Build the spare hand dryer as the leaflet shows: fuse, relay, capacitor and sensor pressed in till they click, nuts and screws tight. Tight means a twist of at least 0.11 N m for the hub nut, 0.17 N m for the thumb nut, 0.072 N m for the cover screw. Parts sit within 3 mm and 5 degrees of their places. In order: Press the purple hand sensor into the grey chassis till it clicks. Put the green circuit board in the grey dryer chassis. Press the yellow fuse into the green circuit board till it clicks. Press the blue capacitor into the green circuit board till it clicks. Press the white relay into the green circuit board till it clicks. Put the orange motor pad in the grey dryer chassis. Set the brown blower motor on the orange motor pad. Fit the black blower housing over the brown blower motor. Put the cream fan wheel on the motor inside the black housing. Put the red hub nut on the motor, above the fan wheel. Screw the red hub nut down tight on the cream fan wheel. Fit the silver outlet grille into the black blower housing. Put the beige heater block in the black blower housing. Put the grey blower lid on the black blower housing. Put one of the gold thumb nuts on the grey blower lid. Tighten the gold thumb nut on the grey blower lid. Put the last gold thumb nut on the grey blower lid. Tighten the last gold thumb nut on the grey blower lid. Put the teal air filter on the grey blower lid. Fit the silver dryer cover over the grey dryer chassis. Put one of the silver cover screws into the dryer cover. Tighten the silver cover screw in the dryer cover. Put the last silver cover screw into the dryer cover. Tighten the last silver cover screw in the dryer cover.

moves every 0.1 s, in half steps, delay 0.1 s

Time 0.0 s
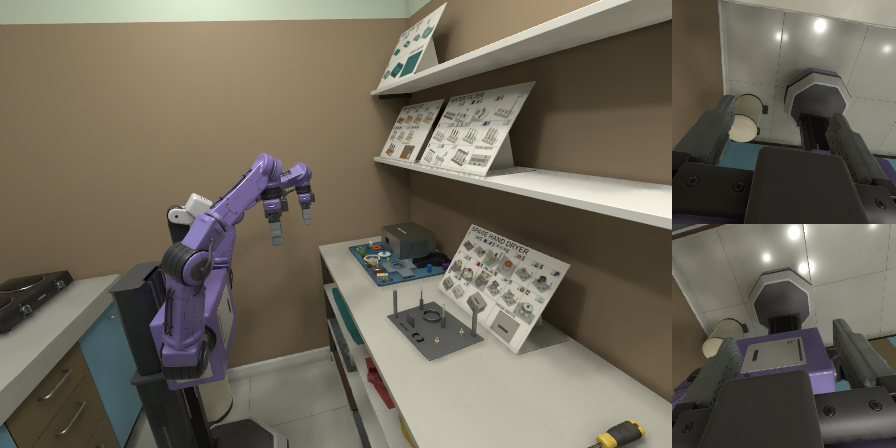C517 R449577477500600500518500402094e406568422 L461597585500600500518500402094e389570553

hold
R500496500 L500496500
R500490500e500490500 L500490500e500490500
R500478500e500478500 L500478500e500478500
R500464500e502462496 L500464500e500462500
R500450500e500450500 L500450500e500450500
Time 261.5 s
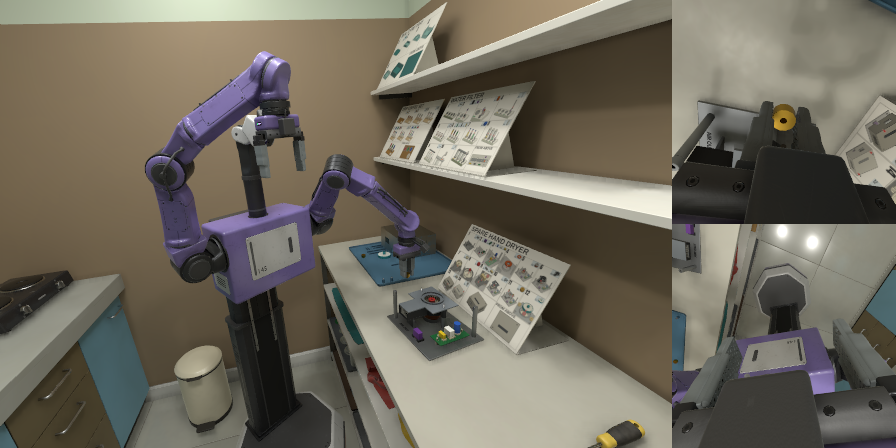C517 R468522438501600500428500430094e398513443 L563640514499600501583500555023e500532499

L544488390499428498500e514502505
L532496418499446498500e514508499
L519500452499466498500
hold
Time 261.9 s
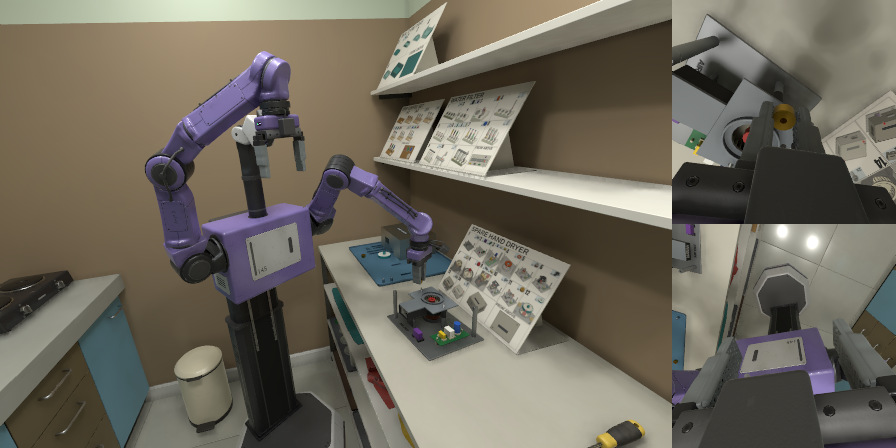C517 R468522438501600500428500430094e398513443 L568639502500600501565499576022e502532499

L503500490
hold
hold
hold
L503510500
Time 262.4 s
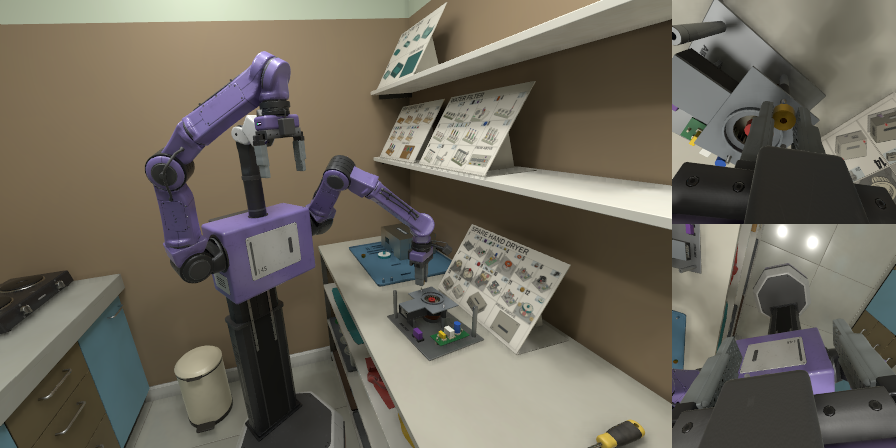C517 R468522438501600500428500430094e398513443 L568639501500600501563499578022e502533499

L503522500501500502500
L503528500
L502530499
hold
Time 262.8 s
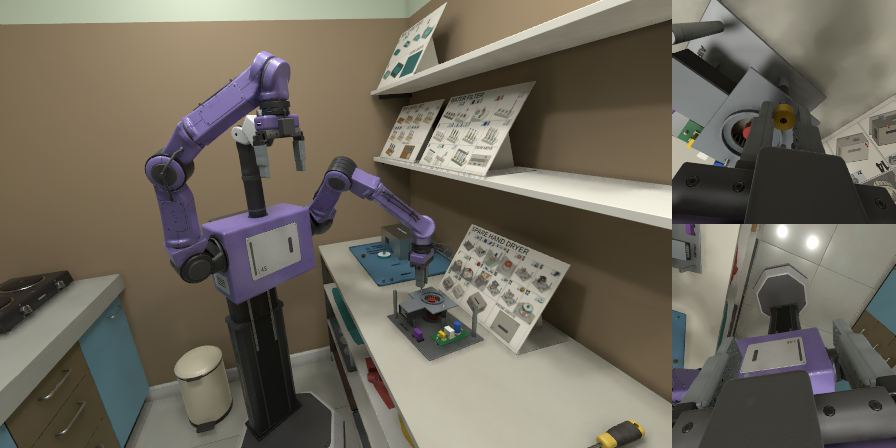C517 R468522438501600500428500430094e398513443 L569642501499600501563500578022e504534498

hold
L501504502499500498500
hold
hold
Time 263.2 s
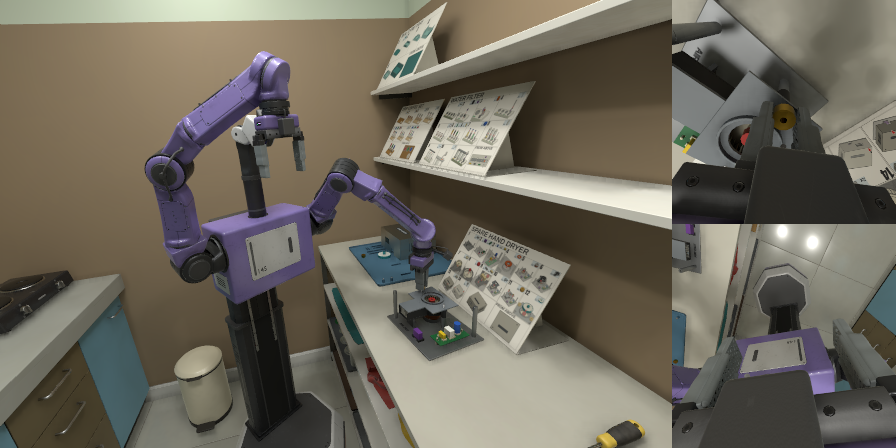C517 R468522438501600500428500430094e398513443 L569644501499600501563500578022e505535498

hold
L502502499499544498500
L502502499499588498500
L502502499497626500500
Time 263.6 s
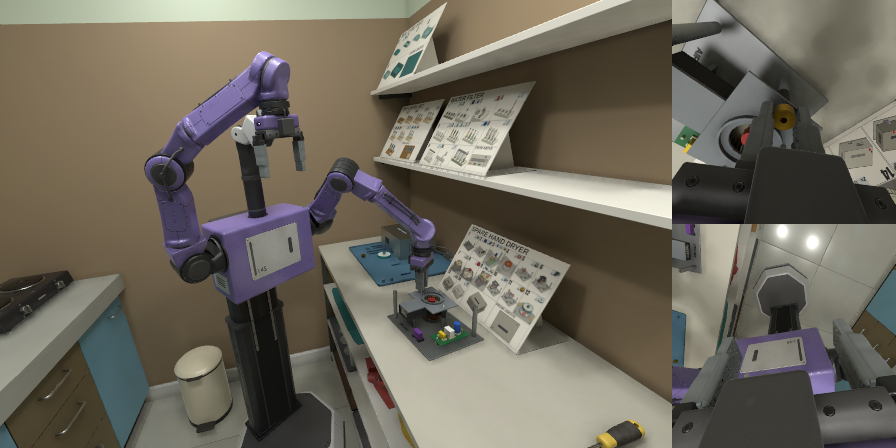C517 R468522438501600500428500430094e398513443 L569644501500600501569500572022e505534499

L502502499498642501500
L503502500498646501500
L503502500498648501500
L503502500498650501500
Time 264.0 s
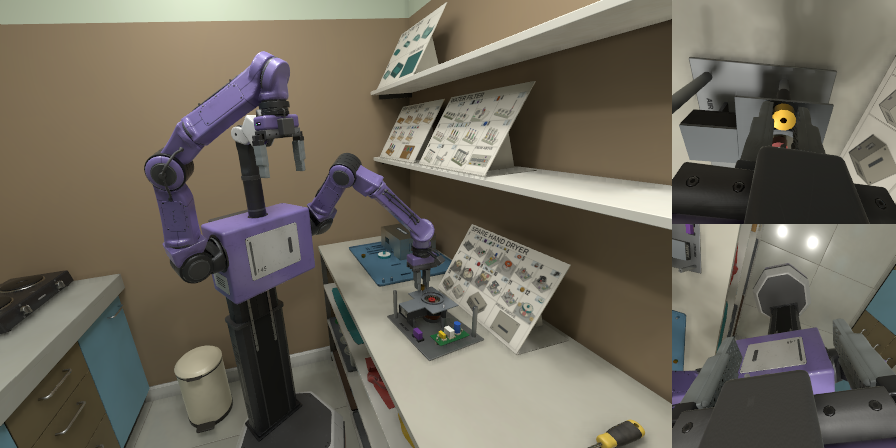C517 R468522438501600500428500430094e398513443 L569644501500600501600500497022e509530506

L503502500498650501500
L503502500500650500500
L503502500500650500500
L503502500500648500500
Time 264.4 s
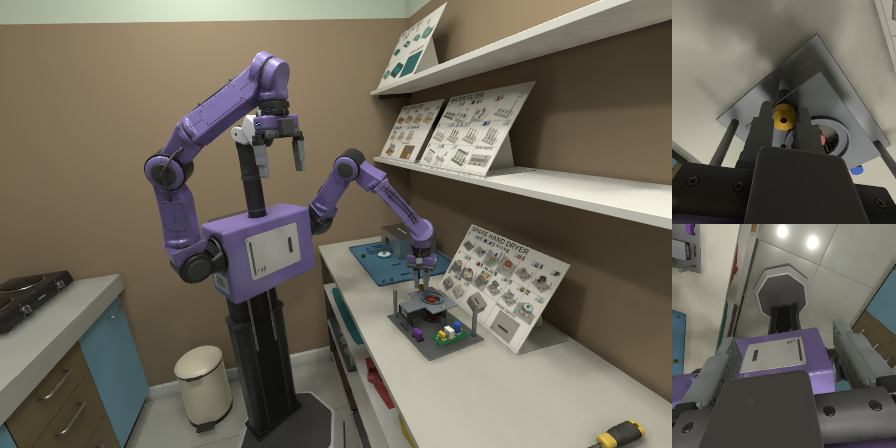C517 R468522438501600500428500430094e398513443 L569644501500600500575500433022e513528515

L503502500500648500500
L503502500498648501500
L503502500498650501500
L503502500500650500500
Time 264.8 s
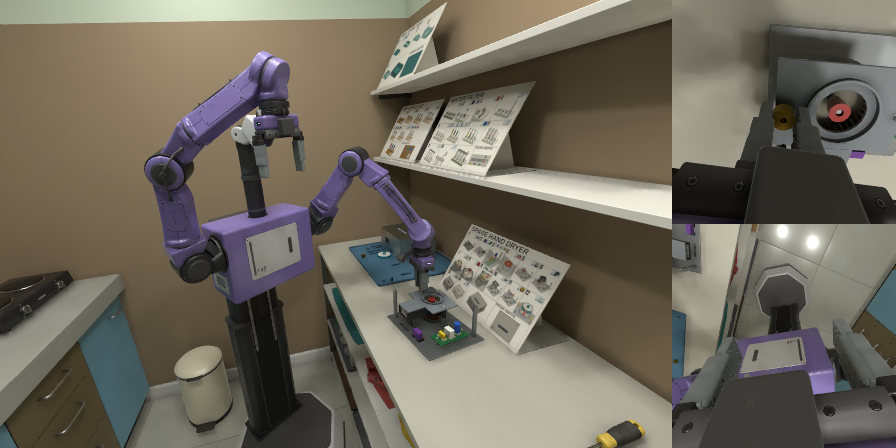C517 R468522438501600500428500430094e398513443 L569644501500600500505500400022e518527524

L503502500500650500500
L503502500500650500500
L502502499500650500500
L502502499500648500500
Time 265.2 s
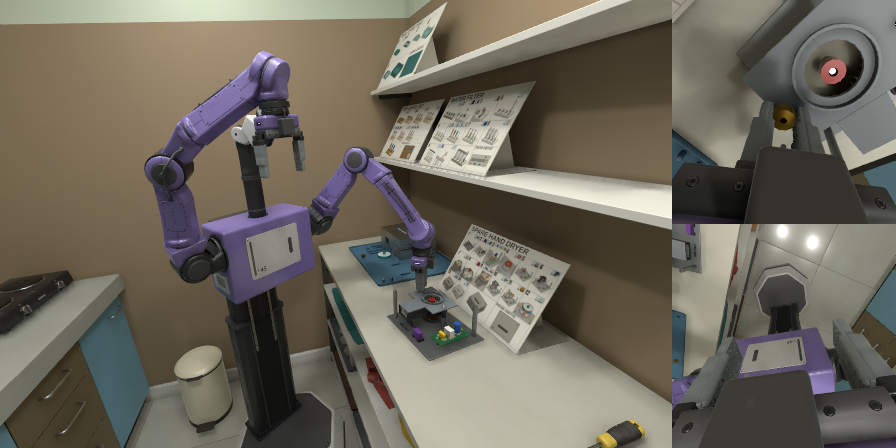C517 R468522438501600500428500430094e398513443 L569644501500600500432500426022e522528535

L503502498500648500500
L502502499500648500500
L502502499500650500500
L502502499498650501500
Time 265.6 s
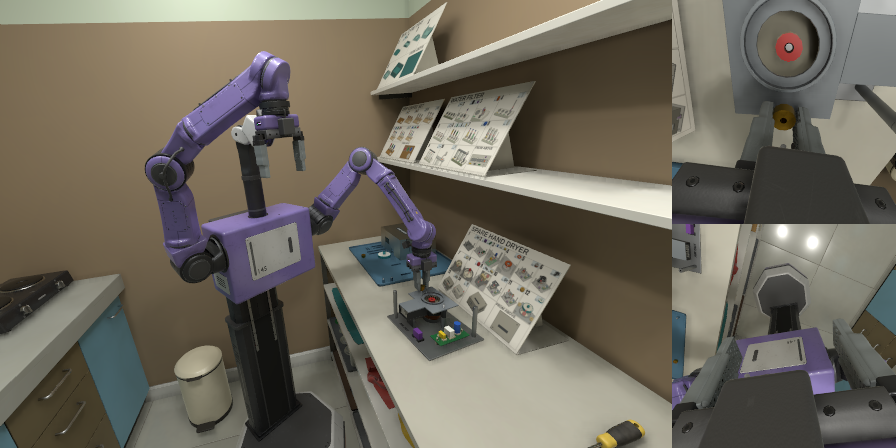C517 R468522438501600500428500430094e398513443 L569644501500600500400500496022e527531545

L502502499498650501500
L502502499498648501500
L502502499500634500515
L502500499500562500508e515524531
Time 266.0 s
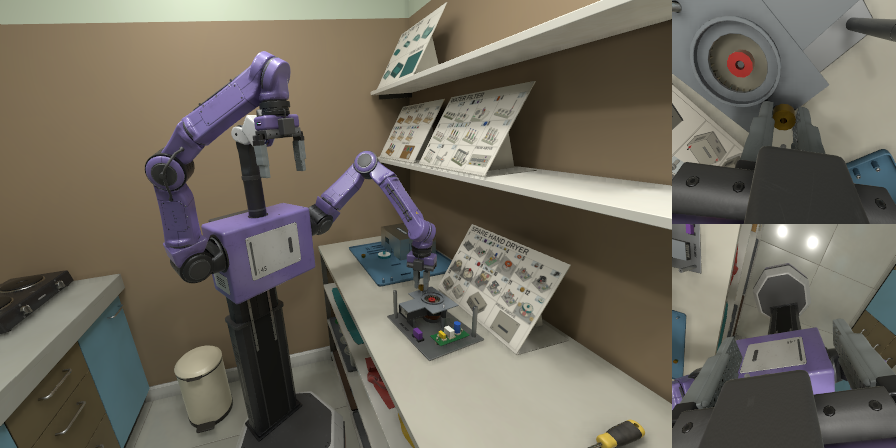C517 R468522438501600500428500430094e398513443 L569644501500600500427500569022e532537556

L502500499500476500500
L500498500500404500500
L500498500500368500500
L500498500500356500500
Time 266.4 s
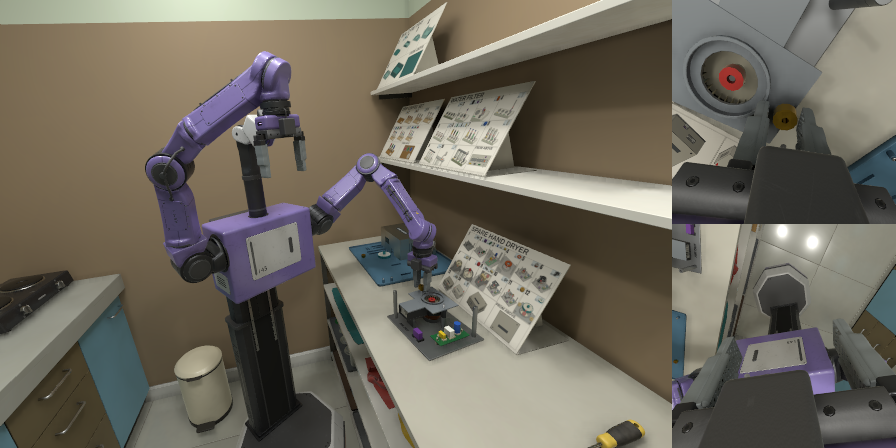C517 R468522438500600500428500430094e398513443 L569644501500600500423500564030e531535553

L500498500500354500500
L500500500500352500500e468468432
L500500500500352500500
L500500500500352500500
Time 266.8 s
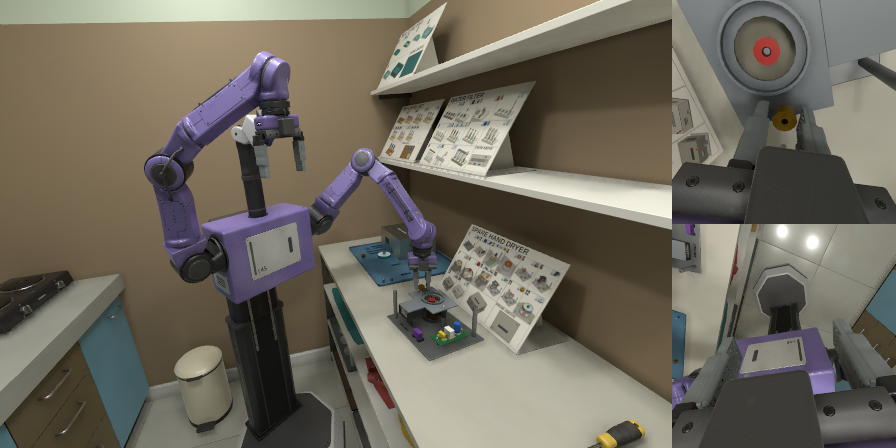C517 R468522438500600500428500430094e398513443 L569644501500600500400500491030e526530542

L500500500500352500500
L500498500500352500500
L500500500500352500500
L500500500500354500500
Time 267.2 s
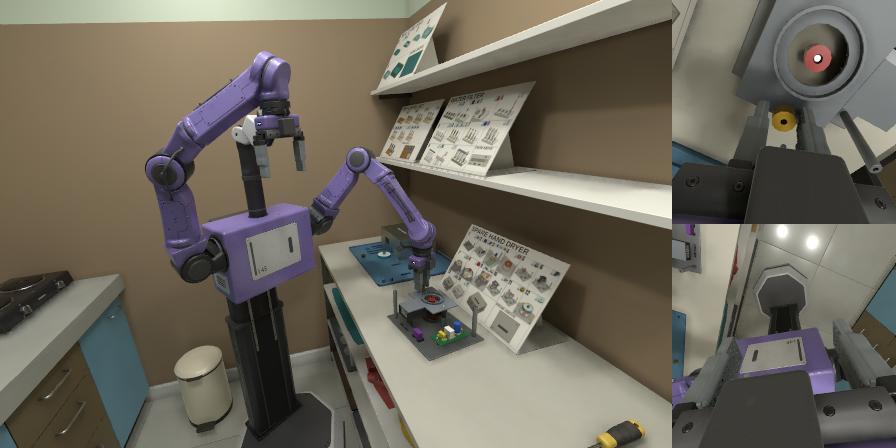C517 R468522438501600500428500430094e398513443 L569644501500600500444500417030e521527531

L500500500500354500500
L500500500500354500500
L500498500500352500500
L500498500500352500500
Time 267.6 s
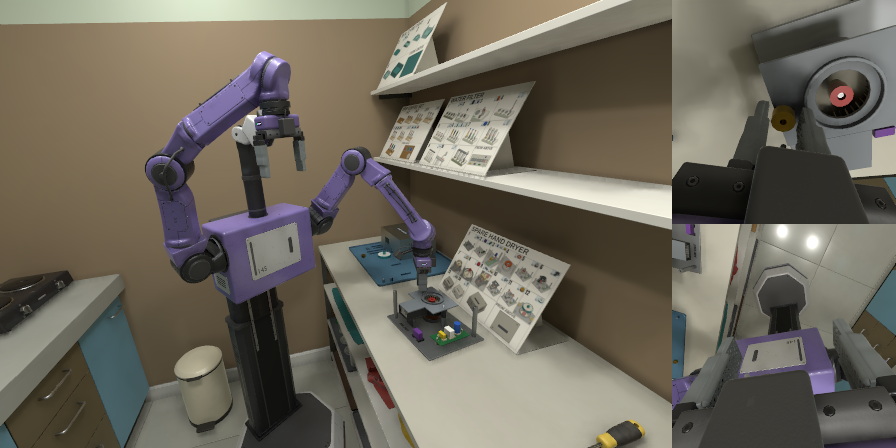C517 R468522438500600500428500430094e398513443 L569644501500600500509500400030e516527520

L502500499500352500500
L502500499500354500500
L500500500500354500500
L500500500500354500500
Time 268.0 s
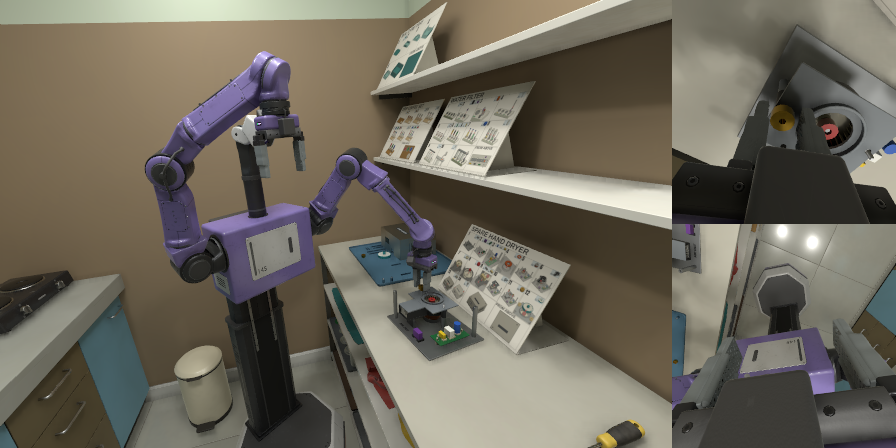C517 R468522438501600500428500430094e398513443 L569644501500600500577500436030e512529511

L500500500500352500500
L500500500502352499500
L500500500502360499500
L499500498500396500500
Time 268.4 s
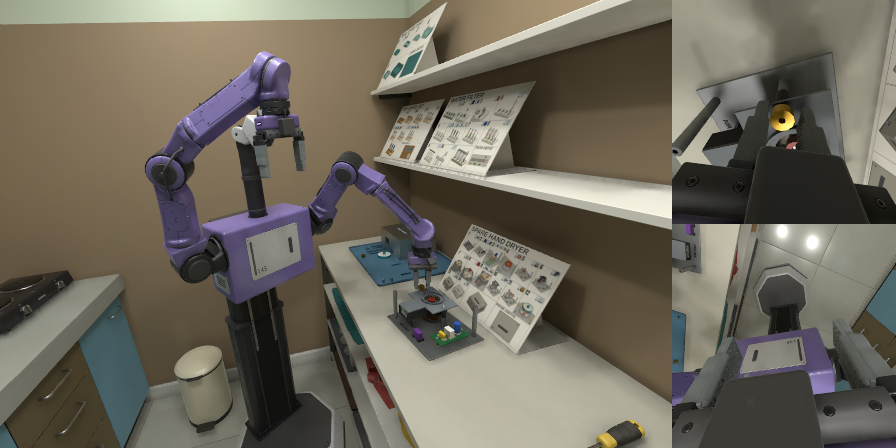C517 R468522438501600500428500430094e398513443 L569644501500600500600500509030e508532503

L500500500
L500500500499474498500
hold
hold
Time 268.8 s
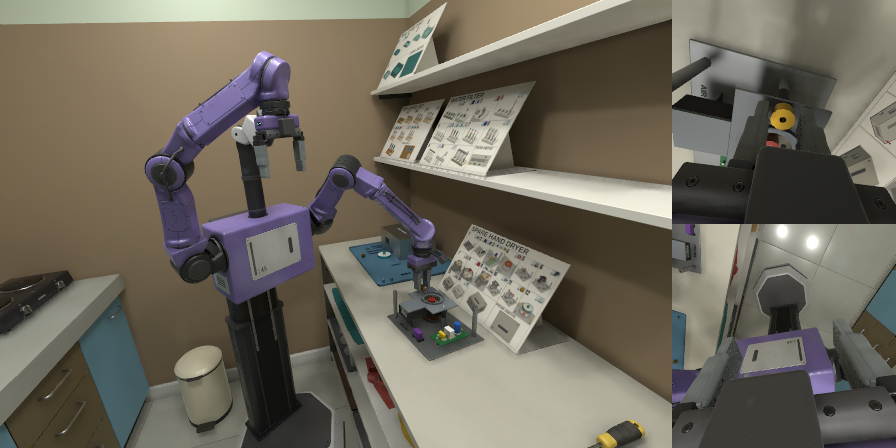C517 R468522438501600500428500430094e398513443 L569644501500600500590500544030e507533501

hold
hold
L500500500501544502494
L500500500501588502500
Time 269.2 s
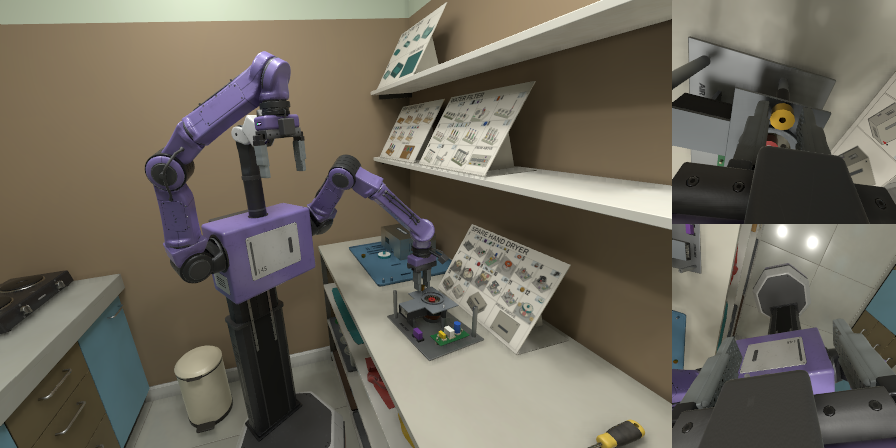C517 R468522438501600500428500430094e398513443 L569644501500600500593500536025e507533501

L500500500500626500494
L500500500500640500500
L501500502500646500494
L503500500500648500500
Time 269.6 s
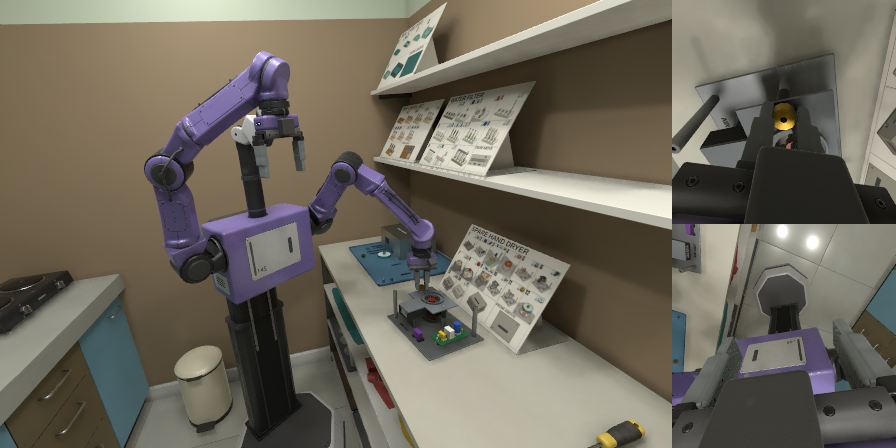C517 R468522438501600500428500430094e398513443 L569644500500600501594500465021e510530508

L503500500498648501494
L503500500498648501500
L504500502498648501500
L506500501500648500500
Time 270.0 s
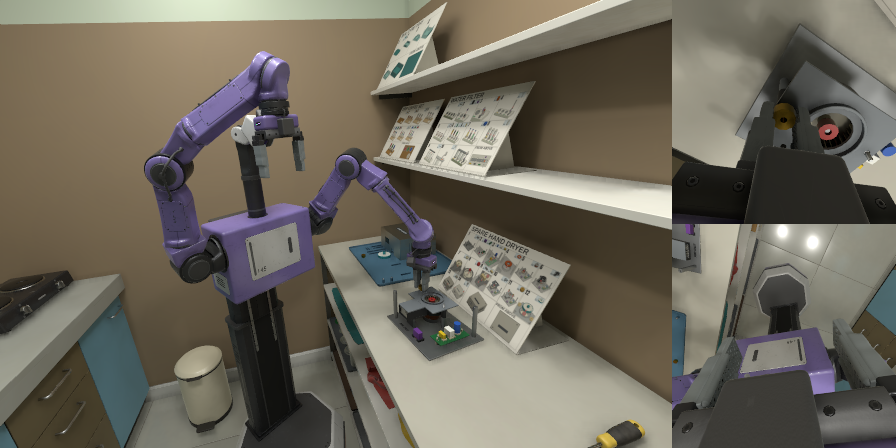C517 R468522438501600500428500430094e398513443 L568644501500600500550500413021e514527517

L504500499500648500500
L504500499500648500500
L504500499500648500500
L504500499500648500500
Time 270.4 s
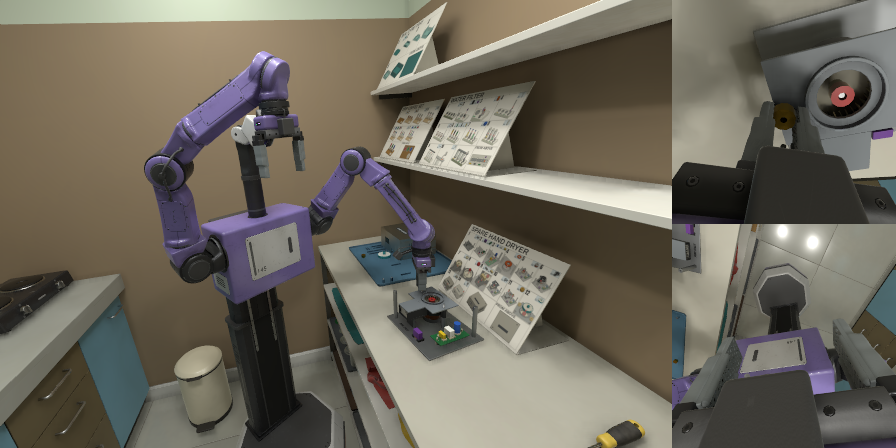C517 R468522438501600500428500430094e398513443 L568644501500600500464500407021e519527526

L504500499500648500500
L504500499500648500500
L503500498498648501500
L503500498498648501500
